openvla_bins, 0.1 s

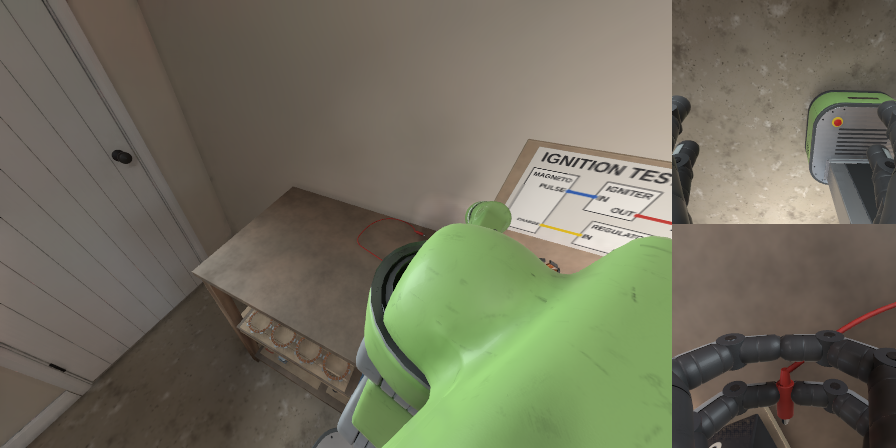R 331 184 723, -12 79 60, -64 -52 56, 0, tips 18 -7 125, 18 4 125, -18 11 127, -18 -11 127. L -540 574 397, 0 74 67, 67 -50 55, 126, tips 18 74 147, 18 -74 147, -18 -74 147, -18 74 147. Base. Head -48 42. Camera 671, 0 -74 -67

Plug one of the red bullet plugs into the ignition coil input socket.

136 137 121 127 115 117 0 128 128 128 128 128 128 128 128 128 128 128 128 128 128 128 128 128 128 255 128 128 128 128 128 128 128 128 128 128 128 128 128 128 128 128 128
